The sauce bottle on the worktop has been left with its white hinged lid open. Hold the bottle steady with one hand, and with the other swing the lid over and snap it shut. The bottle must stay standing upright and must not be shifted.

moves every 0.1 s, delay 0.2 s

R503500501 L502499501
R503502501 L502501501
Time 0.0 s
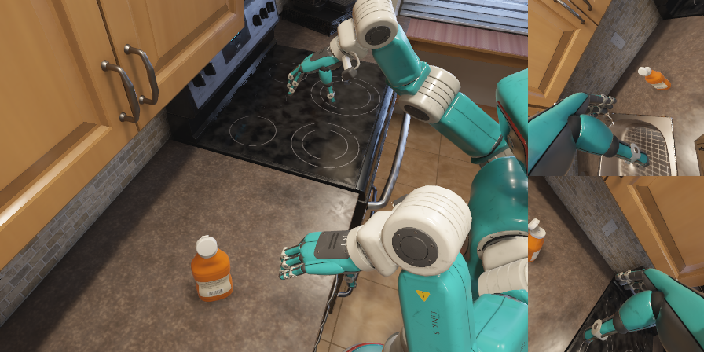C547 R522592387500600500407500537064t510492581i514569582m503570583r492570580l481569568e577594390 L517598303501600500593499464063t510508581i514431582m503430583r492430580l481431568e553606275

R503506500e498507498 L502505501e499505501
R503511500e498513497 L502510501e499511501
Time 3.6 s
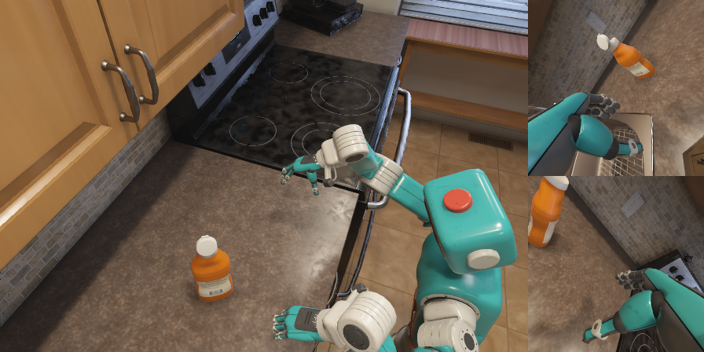C547 R520651384490599490410495542064t510492581i514569582m503570583r492570580l481569568e571655399 L514651307496600503593505463043t510496582i514443583m503442583r492442580l481441572e551661275

R495512487486508512500e500513511 L489487515503501507500t500487500i500512500m500512500r500512500l500511500
R493512488486508511500 L489488516503501507500t500488500l501505500
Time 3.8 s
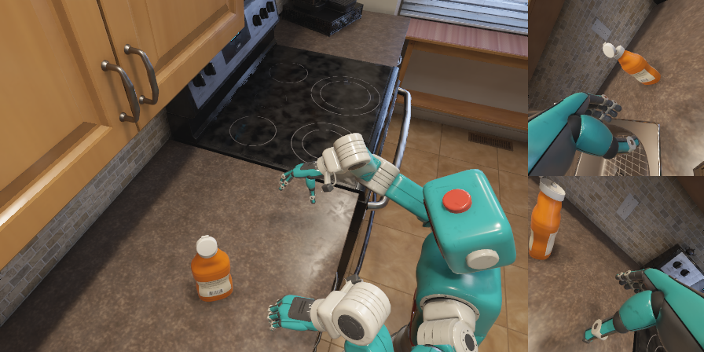C547 R519655380478596480414491549064t510492581i514569582m503570583r492570580l481569568e571660403 L511648311491599505592510462027t510488582i514451583m503451583r492451580l481451572e550658279

R492512489487508512500e500513507 L489490517503502507500t500495500i500507500m500506500r500505500l501506500
R492513488488507512500e501511508 L488491517503502507500i500503499m500501499r500504500
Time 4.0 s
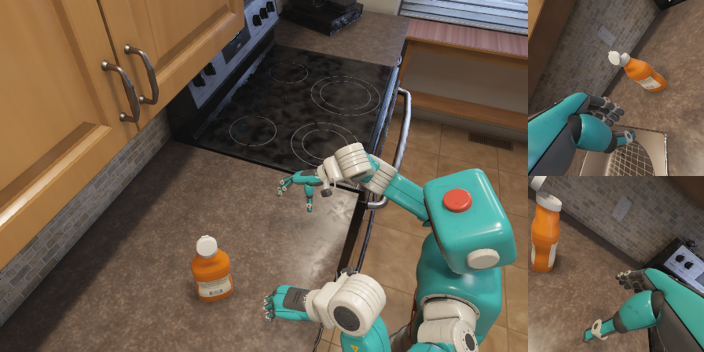C547 R517657378470591472417489555064t510492581i514569582m503570583r492570580l481569568e571663405 L508645314486599508591516462013t510481582i514457583m503458583r492457581l481456572e549656281

R492513488487507512500 L488491517503501507500t501490497i500508498m500504499l500503500
R491512487487508512500 L487490517503501506500t500498500i500501500m500502500
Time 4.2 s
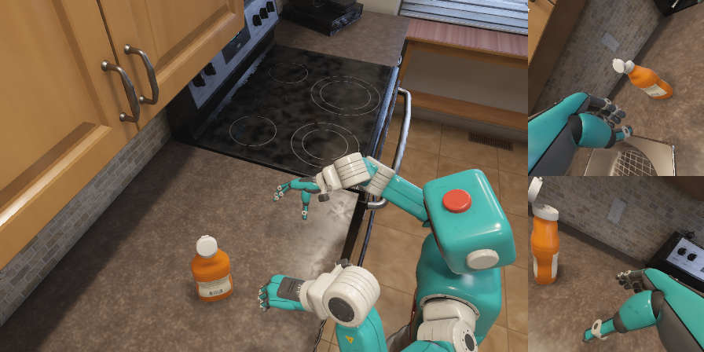C547 R515659376462587468421488560064t510492581i514569582m503570583r492570580l481569568e571664406 L505644317483598509590520461009t510478582i514460583m503459583r492459580l482458572e548656282

R490513488487508512500 L487491517503501506500
R490512488487507512500 L487491517503501507500
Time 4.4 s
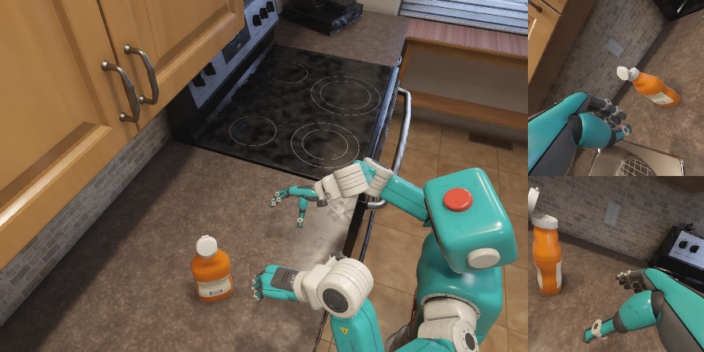C547 R513661373453580462425487565064t510492581i514569582m503570583r492570580l481569568e571667407 L502642320478597512588525461002t510475581i514463582m503461582r492461581l482460572e547655284

R491511488487507512500 L488492518503501507500i500499500
R491511488487508512500 L488492518503501507500t500501500
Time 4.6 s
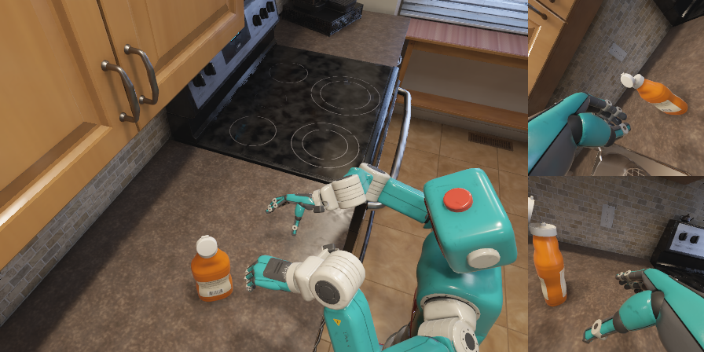C547 R509664369443569457431487571064t510492581i514569582m503570583r492570580l481569568e569673406 L498639325473595514587531460004t510476582i514462583m503462583r492461580l482460572e546653288

R491512488487508512500 L488492517503502506500
R491512488487508512500 L488492517503502506500
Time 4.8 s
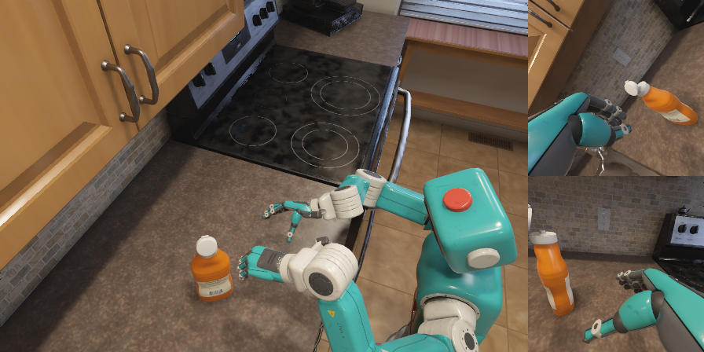C547 R508666367437562454435488575064t510492581i514569582m503570583r492570580l481569568e568675406 L496638328470594516585534460004t510476582i514462583m503462583r492461580l482460572e545653290

R491511488487507512500 L488493517503501507500
R491509489487507511500e496514489 L488494517503501507500
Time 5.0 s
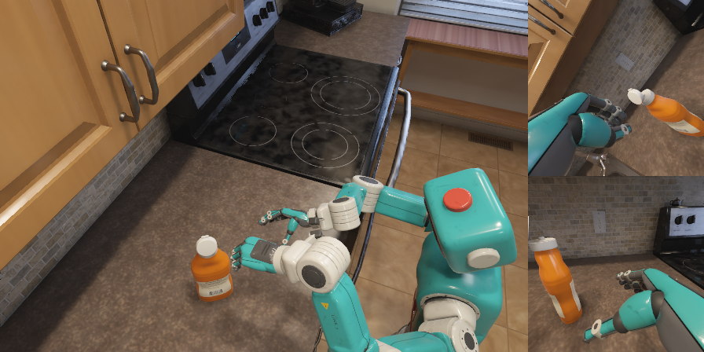C547 R504669364427550453442491581064t510492581i514569582m503570583r492570580l481569568e567681403 L492636332465592519583540460005t510477582i514461583m503462583r492461580l482460572e544652294

R492509490489507510500 L489496517503501506500
R494508491490506510500 L491497515503501505500
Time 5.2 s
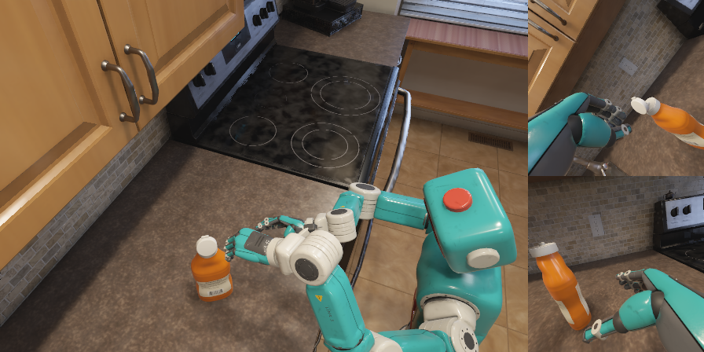C547 R503670362423541452445494583064t510492581i514569582m503570583r492570580l481569568e566683402 L490635334461590520581544460005t510477582i514461583m503462583r492461580l482460572e543652295

R495507493492505508500 L494497511502501504500
R497504495495503505500 L496498508501500503500
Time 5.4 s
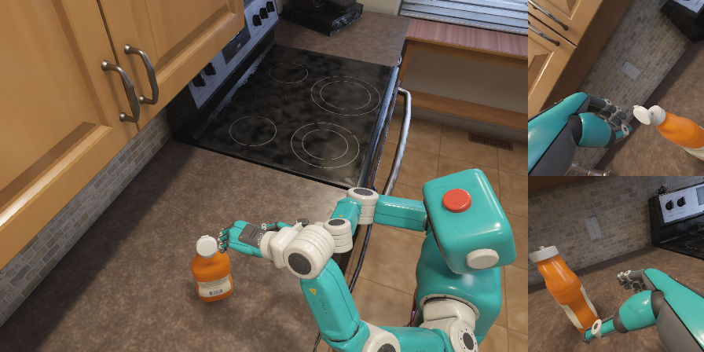C547 R501672360418532453450496586064t510492581i514569582m503570583r492570580l481569568e566685399 L487634338458588523579548461005t510477582i514461583m503462583r492461580l482460572e543652298

hold
R501500500499501501500 L501500502500500501500
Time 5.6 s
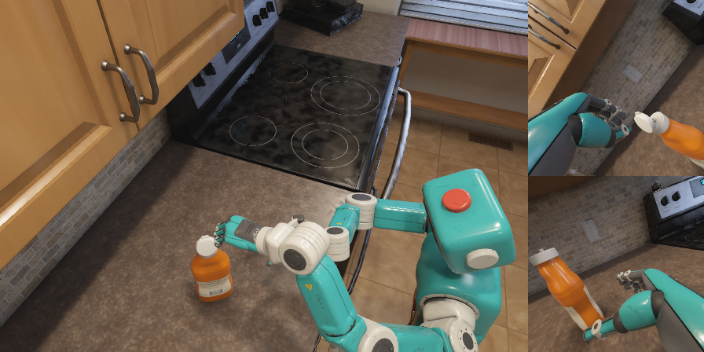C547 R499673358414525454453499588064t510492581i514569582m503570583r492570580l481569568e565688396 L485634340456586524577550461005t510477582i514461583m503462583r492461580l482460572e542651301

hold
hold
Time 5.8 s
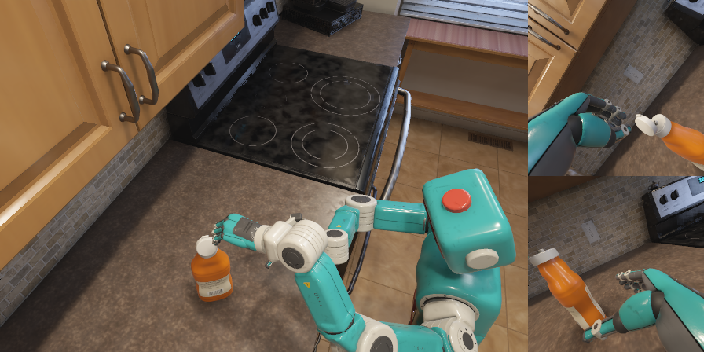C547 R499674358414524455453499588064t510492581i514569582m503570583r492570580l481569568e565688396 L484634340455586524577551461005t510477582i514461583m503462583r492461580l482460572e542651301

hold
hold
hold
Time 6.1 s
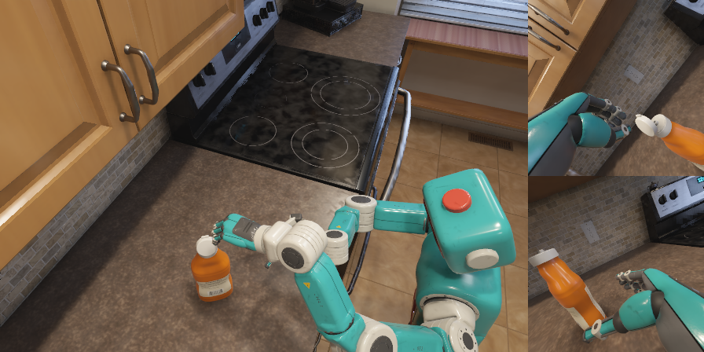C547 R499674358414524455453499589064t510492581i514569582m503570583r492570580l481569568e565688396 L484634340455586524577551461005t510477582i514461583m503462583r492461580l482460572e542652301

R503499502 L504499501
L505499501
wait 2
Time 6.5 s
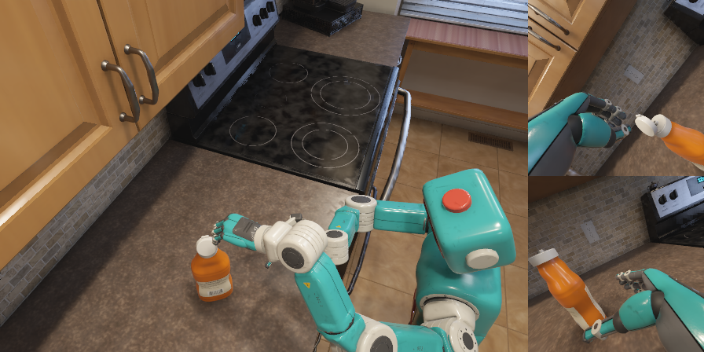C547 R499674358414524455453499589064t510492581i514569582m503570583r492570580l481569568e565688396 L484634341455586524577551461005t510477582i514461583m503462583r492461580l482460572e542652301

hold
R493501497
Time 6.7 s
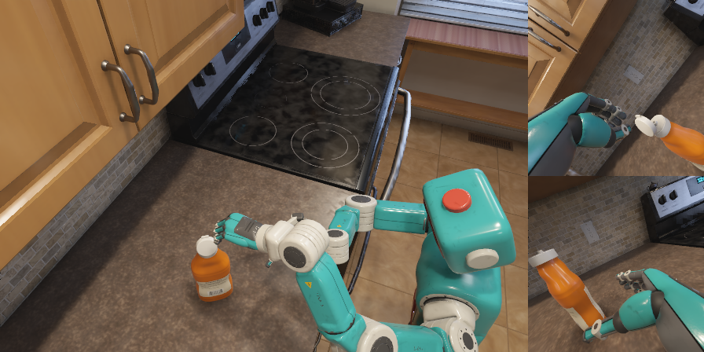C547 R499674358414524455453499589064t510492581i514569582m503570583r492570580l481569568e565689396 L485633341455586524577551461005t510477582i514461583m503462583r492461580l482460572e542652301

R482504492e495491487
R471505488500499500500e493483480
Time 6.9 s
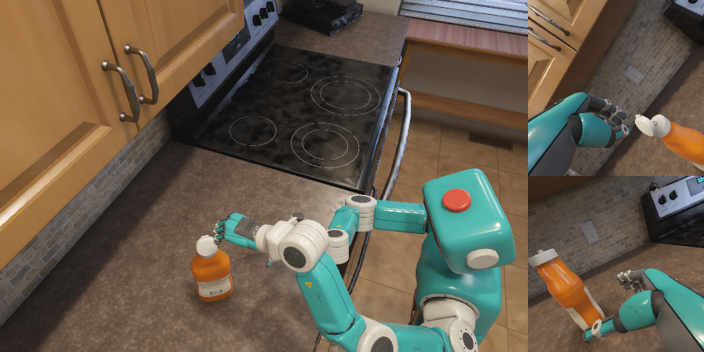C547 R499674358414524455454499589064t510492581i514569582m503570583r492570580l481569568e565689396 L485633341455586524577551461005t510477582i514461583m503462583r492461580l482460572e542652301

R466504487e493479473
R468504488e494479467
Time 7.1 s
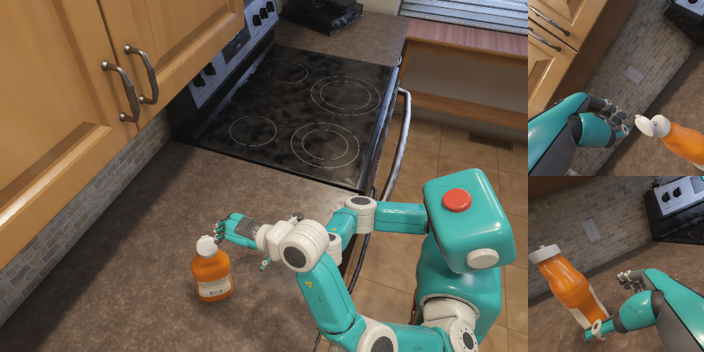C547 R492675355414524455453499588064t510492581i514569582m503570583r492570580l481569568e563685391 L485633341455586524577551461005t510477582i514461583m503462583r492461580l482460572e542651301

R473505490500500500500e497481464
R480505493500500499500e500483464
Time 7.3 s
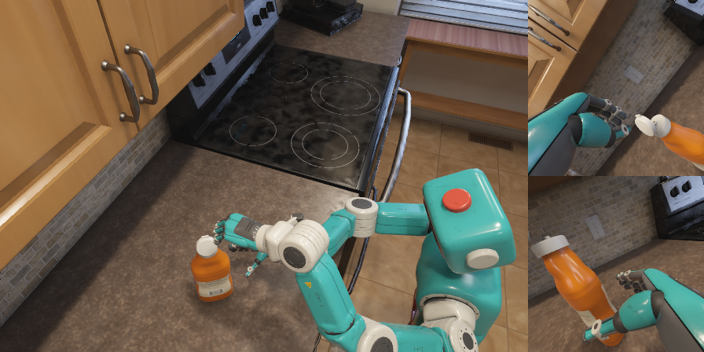C547 R484676352414524454453499588064t510492581i514569582m503570583r492570580l481569568e562681385 L485634341455586524577551461005t510477582i514461583m503462583r492461580l482460572e542652301

R487501497500500500500
R495497501
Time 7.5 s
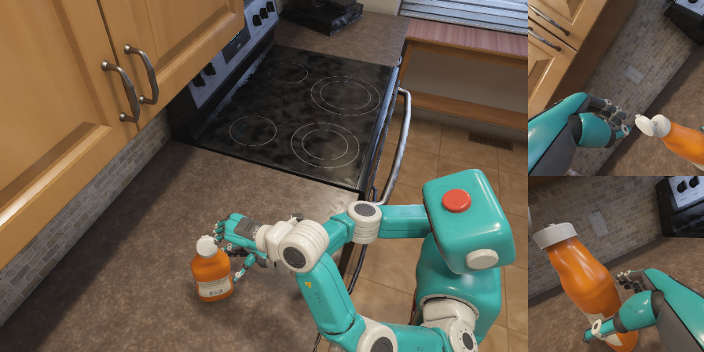C547 R479678350415525454453500588064t510492581i514569582m503570583r492570580l481569568e562677378 L485634340455586524577551461005t510477582i514461583m503462583r492461580l482460572e542652301

hold
R504499502
